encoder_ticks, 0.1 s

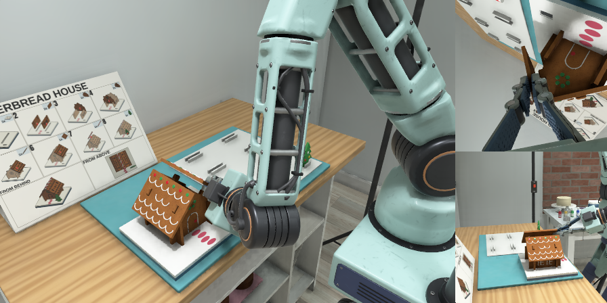R joints -37 32 33 140 -87 83 -63, 380 168 145, 81 -41 -41, 0 71 -71, 6. Torso joints 374. Base. Camera -48 572 579, 59 -63 -51, -74 -68 -2
1631,2408,2420,3638,1063,2990,1327,6,374,0,0,2048

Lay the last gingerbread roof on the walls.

1626,2420,2418,3632,1062,2994,1334,0,374,0,0,2048
